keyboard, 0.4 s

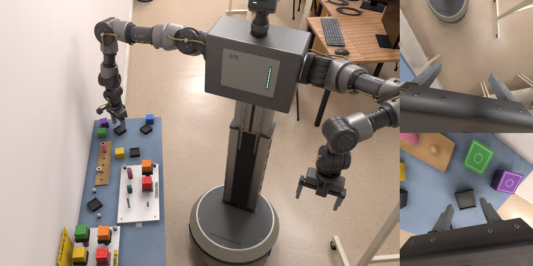R -398 1311 1405, 0 100 0, -74 0 68, 62. L 396 988 710, 0 100 0, 93 0 -38, 110. Base. Camera 1359, 1 70 72, 100 -2 0

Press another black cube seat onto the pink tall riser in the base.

R> a2 f8 s3
